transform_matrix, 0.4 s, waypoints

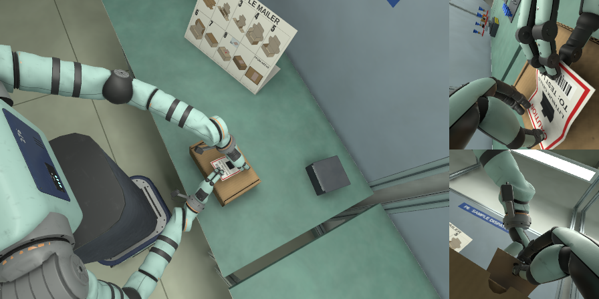R 442 -162 113, 91 33 -25, 27 -2 96, 0, tips 12 37 104, 18 45 104, 3 45 105. L 526 -163 98, 35 6 -93, -17 99 0, 34, tips 13 -16 104, 18 -62 105, 3 -62 105. Base. Camera 251 -302 971, 27 21 -94, 84 -53 12
right matrix: -0.317 0.268 0.910 0.442 0.943 -0.019 0.334 -0.162 0.106 0.963 -0.247 0.113; gripper: 0.000; thumb: 0.012 0.037 0.104; index: 0.018 0.045 0.104; middle: 0.003 0.045 0.105
left matrix: -0.920 -0.171 0.354 0.526 -0.159 0.985 0.063 -0.163 -0.360 0.002 -0.933 0.098; gripper: 0.034; thumb: 0.013 -0.016 0.104; index: 0.018 -0.062 0.105; middle: 0.003 -0.062 0.105
base: 0.000 0.000 0.000

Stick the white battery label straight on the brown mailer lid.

right matrix: -0.317 0.268 0.910 0.442 0.942 -0.019 0.334 -0.163 0.106 0.963 -0.247 0.113; thumb: 0.012 0.048 0.098; index: 0.017 0.036 0.100; middle: 0.004 0.041 0.102
left matrix: -0.920 -0.170 0.353 0.525 -0.158 0.985 0.064 -0.163 -0.359 0.003 -0.933 0.094; middle: 0.003 -0.063 0.105
